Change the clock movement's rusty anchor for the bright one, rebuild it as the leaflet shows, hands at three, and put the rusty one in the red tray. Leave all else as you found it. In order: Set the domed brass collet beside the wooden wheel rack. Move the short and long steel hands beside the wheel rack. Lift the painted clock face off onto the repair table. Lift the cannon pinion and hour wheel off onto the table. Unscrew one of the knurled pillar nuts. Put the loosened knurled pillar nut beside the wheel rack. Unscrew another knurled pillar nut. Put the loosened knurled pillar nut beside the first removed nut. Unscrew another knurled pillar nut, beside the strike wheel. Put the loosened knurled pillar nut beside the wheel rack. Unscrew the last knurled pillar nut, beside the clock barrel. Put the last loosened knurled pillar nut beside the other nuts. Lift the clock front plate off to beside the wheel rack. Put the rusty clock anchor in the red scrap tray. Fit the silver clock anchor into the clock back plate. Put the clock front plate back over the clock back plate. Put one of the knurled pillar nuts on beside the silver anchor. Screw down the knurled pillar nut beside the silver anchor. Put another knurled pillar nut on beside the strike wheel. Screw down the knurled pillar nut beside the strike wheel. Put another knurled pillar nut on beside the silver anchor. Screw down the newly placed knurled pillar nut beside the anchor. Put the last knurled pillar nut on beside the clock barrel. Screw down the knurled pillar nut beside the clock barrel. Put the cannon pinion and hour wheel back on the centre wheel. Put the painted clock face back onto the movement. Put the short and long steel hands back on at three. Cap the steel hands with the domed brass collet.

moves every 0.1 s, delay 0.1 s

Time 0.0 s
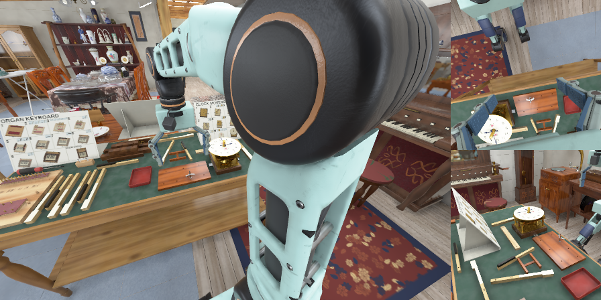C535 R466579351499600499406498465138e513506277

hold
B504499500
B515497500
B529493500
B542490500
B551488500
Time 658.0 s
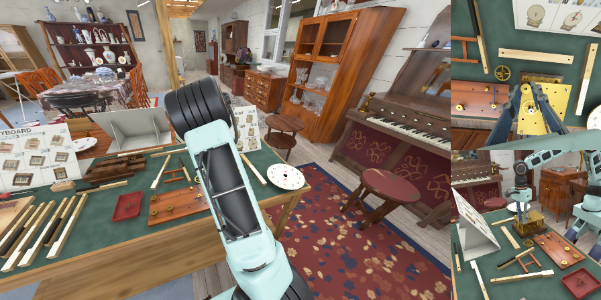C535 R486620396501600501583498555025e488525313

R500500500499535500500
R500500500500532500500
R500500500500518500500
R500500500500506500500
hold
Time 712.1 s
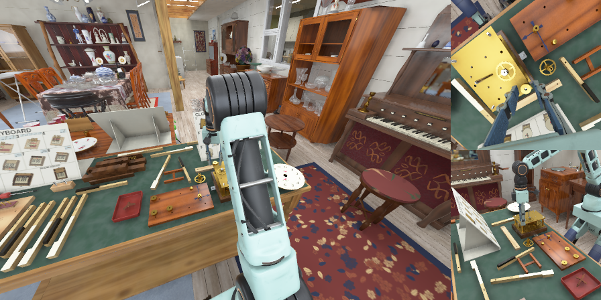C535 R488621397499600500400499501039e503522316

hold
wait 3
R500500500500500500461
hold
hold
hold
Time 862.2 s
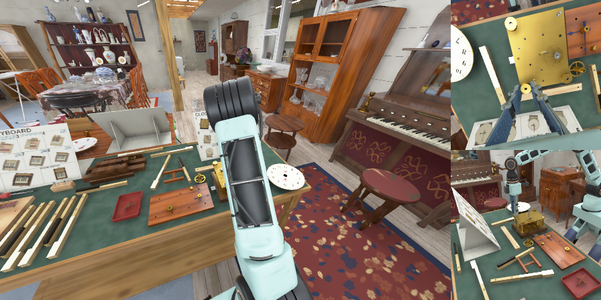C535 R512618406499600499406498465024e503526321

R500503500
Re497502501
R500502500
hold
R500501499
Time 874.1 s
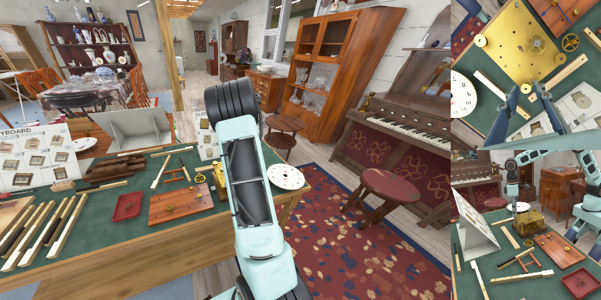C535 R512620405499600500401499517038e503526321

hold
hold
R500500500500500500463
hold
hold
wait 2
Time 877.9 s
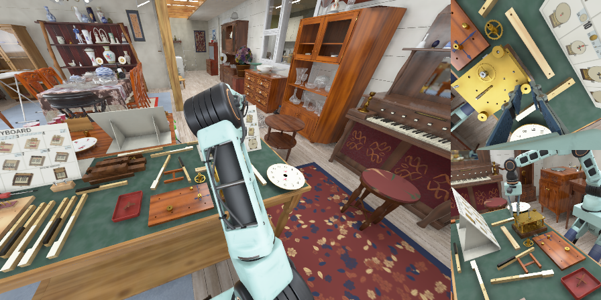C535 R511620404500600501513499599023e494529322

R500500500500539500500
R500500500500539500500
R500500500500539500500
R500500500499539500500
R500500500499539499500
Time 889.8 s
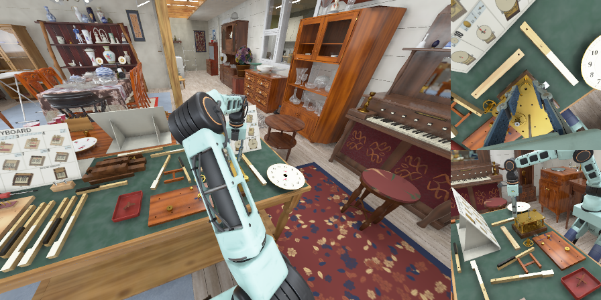C535 R511620405501600500599499484037e485534323

R500500500500475500500
R500500500500471500500
R500500500500469500500
R500500500500470500500
R500500500500470501500
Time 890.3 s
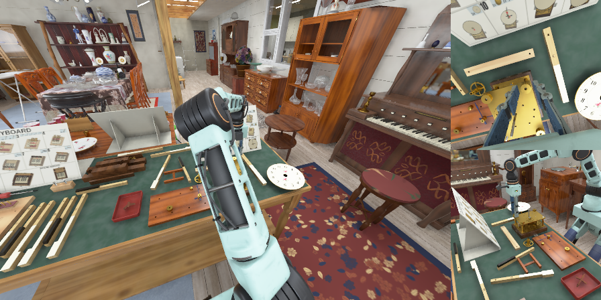C535 R511620405501600500595499533037e489532323

R500499500500470500500
R500499500500470500500
R500500500500470500500
R501500500500470501500
R499500500500470501500
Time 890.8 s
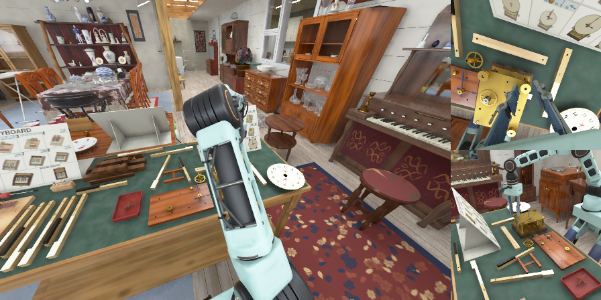C535 R511620404500600500566500576037e493530322

R500500500500470500500
R500500500500470500500
R500500500501471500500
R500500500501470500500
R500500500500470500500
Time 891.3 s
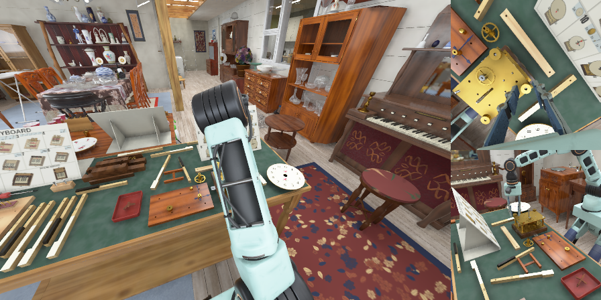C535 R511620404499600501508499600037e498528322

R501500500499470500500
R500500500500470500500
R500500500500471501500
R499500500500470501500
R500500500500470500500
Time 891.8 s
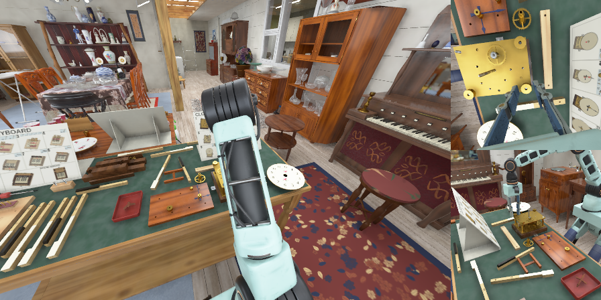C535 R512620404499600500457500590037e502527322

R500499500500470500500
R500500500500470500500
R501500500500470500500
R500500500500470500500
R500500500500469500500
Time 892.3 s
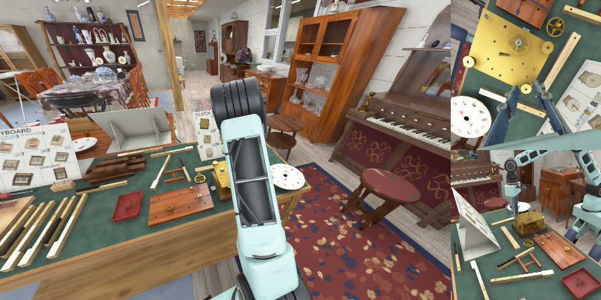C535 R512620405499600499412499547037e505526322

R500500500500473500500
R500500500500484500500
hold
hold
hold
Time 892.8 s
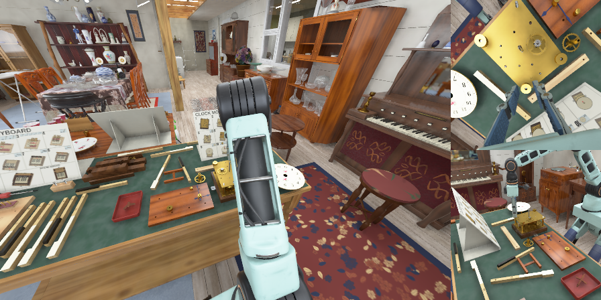C535 R512620405499600499401499517037e508525322

hold
hold
hold
R500500500500500500463
hold
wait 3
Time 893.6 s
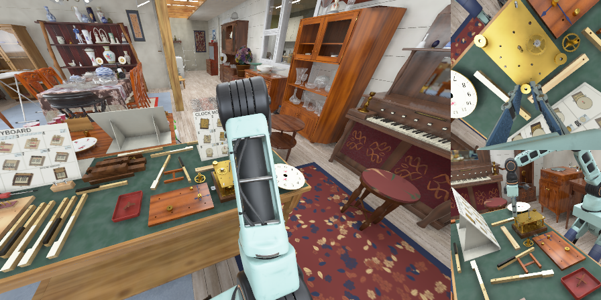C535 R512620405499600499401499517024e508525322

hold
hold
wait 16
R500500500500504500500
R500500500500518500500
R500500500500532500500
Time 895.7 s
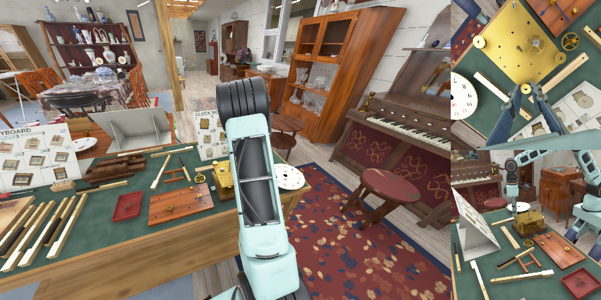C535 R512620405499600499403499522023e507525322

R500500500500539500500
R500500500500539500500
R500500500500538500500
R501500500500539500500
R501500500500539500500
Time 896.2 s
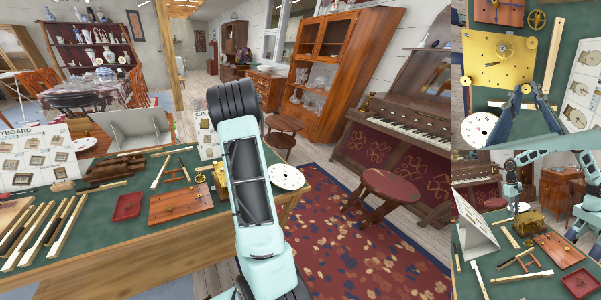C535 R512620404499600500436499577023e504526322

R500500500500539499500
R500500500500539499500
R500500500500539500500
R500500500500539500500
R500500500499539500500
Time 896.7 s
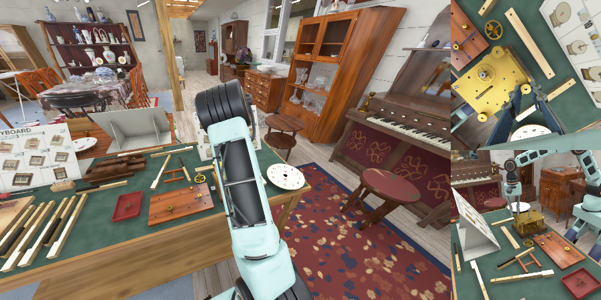C535 R512620404499600501506499600023e499527322

R500500500499538500500
R500500500500538500500
R500500500500539500500
R500500500499539500500
R500500500499539500500
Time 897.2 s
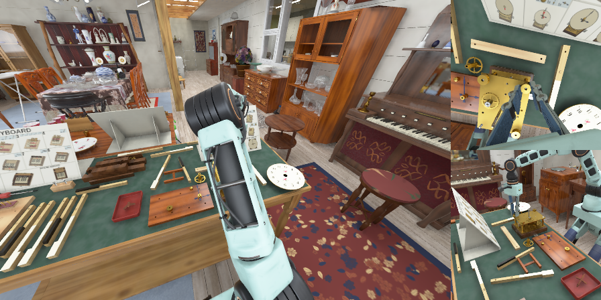C535 R511620404500600501572500569023e494529322

R500500500499539500500
R500500500500539500500
R500500500500539499500
R500500500499536500500
R500500500500521500500
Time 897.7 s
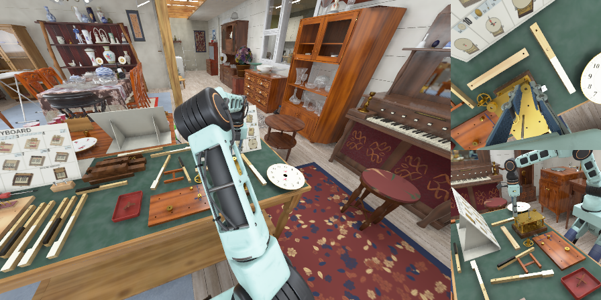C535 R511620405500600500600500495023e489532322

hold
hold
R500500500500500500514
hold
hold
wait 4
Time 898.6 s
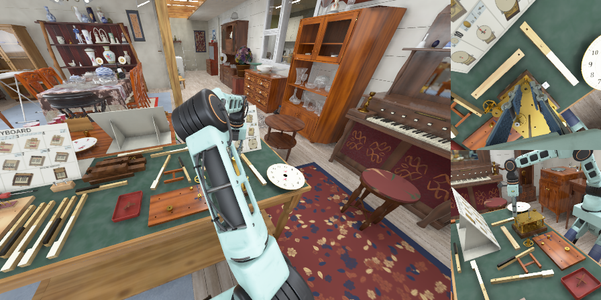C535 R511620405500600500599500483023e488532322

hold
hold
hold
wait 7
R500500500500497500500
R500500500500486500500
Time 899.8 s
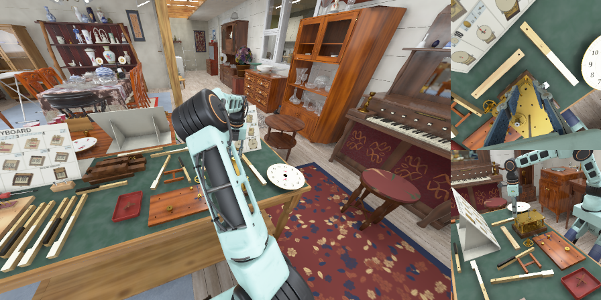C535 R511620405500600500599500484037e488532322

R500500500500475500500
R500500500500470500500
R500500500500470500500
R500500500500470500500
R500500500500469501500
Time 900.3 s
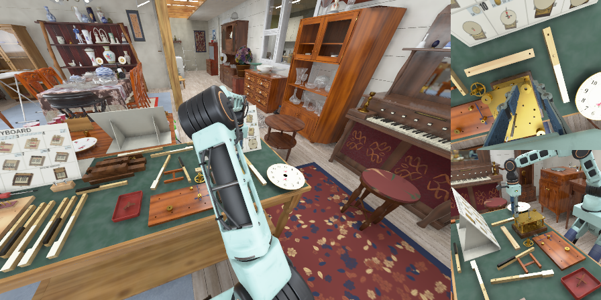C535 R511620405500600500595500532037e491531322

R500500500500470501500
R500499500500470500500
R500499500500470500500
R500500500500470500500
R500501500501470500500
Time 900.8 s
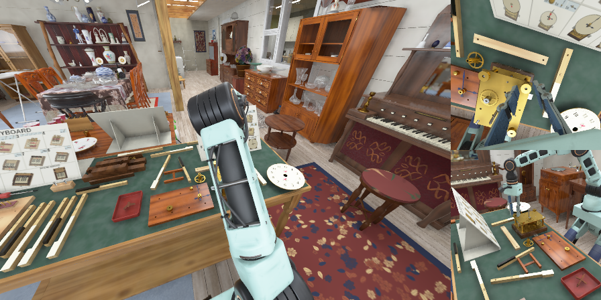C535 R511620404499600500561500579037e496529322

R500500500501470500500
R500499499500470500500
R500500500499470501500
R500500500500470500500
R501500500500470500500
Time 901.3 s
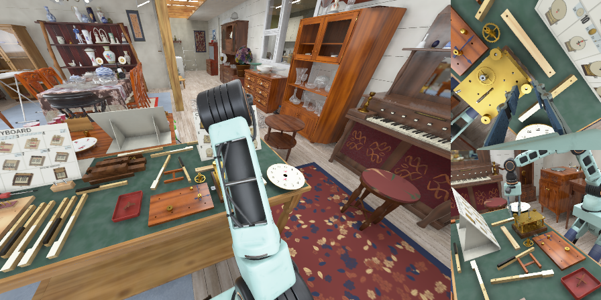C535 R512620404499600500508500600037e500528322

R500500499500470500500
R500500500500470500500
R499500500500470501500
R500500501500470501500
R500500501500470500500
